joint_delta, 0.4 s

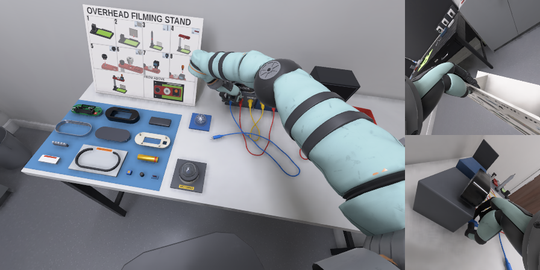R joints 95 24 -115 36 -125 120 -70, 608 -268 832, 6 -15 -99, -51 -86 10, 0, tips 13 30 90, 16 47 92, 6 38 53. L joints -67 15 47 106 55 -46 55, -129 631 767, 0 -1 -100, -1 -100 1, 0, tips -1 -44 99, 17 -35 100, 4 -50 106. Torso joints 210. Base. Head -14 46. Camera 153 -18 1321, 55 -17 -82, -24 -97 4

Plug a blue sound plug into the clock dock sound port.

R499500500500500499501505t500496500i500503500m500500500 L499500501502500498501500t515486495i500502499m500510495 B500500500
